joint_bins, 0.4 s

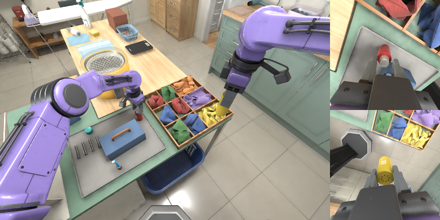R joints 154 40 40 110 -20 -93 10, 448 -200 391, 0 0 -100, 89 -46 0, 38. L joints 101 2 24 51 -12 -64 1, 634 151 99, 0 0 -100, -62 -79 0, 38. Torso joints 833. Base. Head 0 52. Camera 126 0 742, 62 0 -79, 0 -100 0

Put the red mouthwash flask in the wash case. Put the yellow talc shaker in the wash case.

128 128 128 128 128 128 128 1 124 127 128 124 128 129 127 103 128 128 128 128 128 128
